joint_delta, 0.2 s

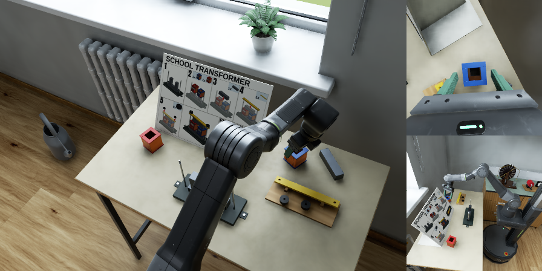R joints 3 62 43 18 71 -79, 768 -28 76, 10 29 -95, 94 -33 0, 78. Torso joints 405. Base. Camera 11 -308 1110, 47 43 -77, 58 -81 -10

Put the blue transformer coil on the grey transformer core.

R497508502501489499500 B500500500
